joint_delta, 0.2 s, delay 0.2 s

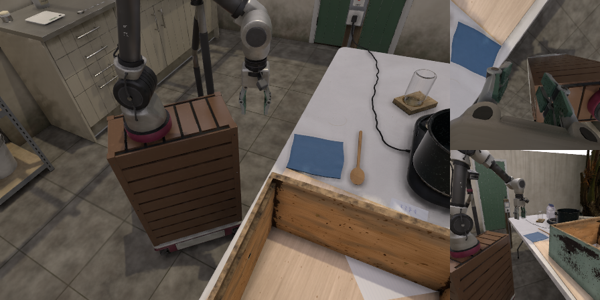R joints -68 8 120 0 53 91, 480 283 1018, 0 -1 -100, -38 -93 1, 59. Camera 1189 17 1591, -69 15 -71, 28 96 -7

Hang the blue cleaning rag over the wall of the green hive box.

R471630430501434592483
